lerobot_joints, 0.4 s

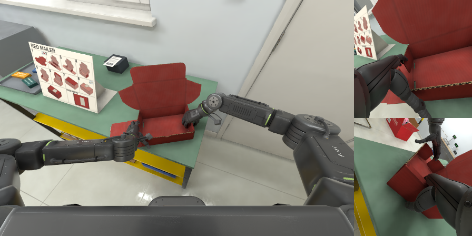R joints 60 36 -83 86 97 -51 -62, 490 -70 784, 9 1 -100, -14 99 0, 21, tips 13 22 105, 17 57 106, 3 56 106, -10 56 102, -23 57 92. L joints 52 55 -95 131 4 -78 126, 421 153 809, 21 -30 -93, -88 -48 -5, 81, tips 13 31 89, 18 -110 90, 3 -111 91, -11 -111 88, -26 -105 70. Torso joints 703. Base. Head 0 54. Camera 126 0 1363, 58 0 -81, 0 -100 0
{"right_j1.pos": 60.4, "right_j2.pos": 36.4, "right_j3.pos": -83.5, "right_j4.pos": 86.5, "right_j5.pos": 96.9, "right_j6.pos": -51.3, "right_j7.pos": -62.1, "right_grip.pos": 27, "right_thumb_x.pos": 12.6, "right_thumb_y.pos": 22.3, "right_thumb_z.pos": 104.9, "right_index_x.pos": 17.4, "right_index_y.pos": 56.6, "right_index_z.pos": 106.2, "right_middle_x.pos": 3.4, "right_middle_y.pos": 56.2, "right_middle_z.pos": 105.7, "right_ring_x.pos": -10.3, "right_ring_y.pos": 56.4, "right_ring_z.pos": 102.3, "right_little_x.pos": -22.8, "right_little_y.pos": 57.0, "right_little_z.pos": 91.6, "left_j1.pos": 52.3, "left_j2.pos": 55.2, "left_j3.pos": -94.8, "left_j4.pos": 131.3, "left_j5.pos": 4.1, "left_j6.pos": -78.4, "left_j7.pos": 126.1, "left_grip.pos": 100, "left_thumb_x.pos": 13.0, "left_thumb_y.pos": 31.3, "left_thumb_z.pos": 88.8, "left_index_x.pos": 17.9, "left_index_y.pos": -109.8, "left_index_z.pos": 89.6, "left_middle_x.pos": 3.2, "left_middle_y.pos": -110.8, "left_middle_z.pos": 90.7, "left_ring_x.pos": -10.8, "left_ring_y.pos": -111.0, "left_ring_z.pos": 87.9, "left_little_x.pos": -26.2, "left_little_y.pos": -105.3, "left_little_z.pos": 69.5, "t1.pos": 703.1, "forward.pos": 0.0, "left.pos": 0.0, "turn_left.pos": 0.0, "pan.pos": -0.1, "tilt.pos": 54.4}

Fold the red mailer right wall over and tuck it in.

{"right_j1.pos": 59.7, "right_j2.pos": 35.8, "right_j3.pos": -83.5, "right_j4.pos": 85.2, "right_j5.pos": 96.9, "right_j6.pos": -51.0, "right_j7.pos": -63.1, "right_grip.pos": 23, "right_thumb_x.pos": 12.5, "right_thumb_y.pos": 23.8, "right_thumb_z.pos": 103.9, "right_index_x.pos": 17.3, "right_index_y.pos": 55.7, "right_index_z.pos": 105.3, "right_middle_x.pos": 3.4, "right_middle_y.pos": 54.6, "right_middle_z.pos": 105.1, "right_ring_x.pos": -10.3, "right_ring_y.pos": 56.3, "right_ring_z.pos": 102.3, "right_little_x.pos": -22.9, "right_little_y.pos": 57.2, "right_little_z.pos": 91.6, "left_j1.pos": 52.2, "left_j2.pos": 55.2, "left_j3.pos": -94.6, "left_j4.pos": 131.1, "left_j5.pos": 4.3, "left_j6.pos": -78.2, "left_j7.pos": 126.5, "left_grip.pos": 100, "left_thumb_x.pos": 12.6, "left_thumb_y.pos": 31.1, "left_thumb_z.pos": 88.8, "left_index_x.pos": 1.9, "left_index_y.pos": -120.8, "left_index_z.pos": 76.5, "left_middle_x.pos": 13.1, "left_middle_y.pos": -94.8, "left_middle_z.pos": 96.7, "left_ring_x.pos": -10.7, "left_ring_y.pos": -111.0, "left_ring_z.pos": 87.8, "left_little_x.pos": -26.1, "left_little_y.pos": -105.3, "left_little_z.pos": 69.5, "t1.pos": 703.0, "forward.pos": 0.0, "left.pos": 0.0, "turn_left.pos": 0.0, "pan.pos": -0.2, "tilt.pos": 54.3}
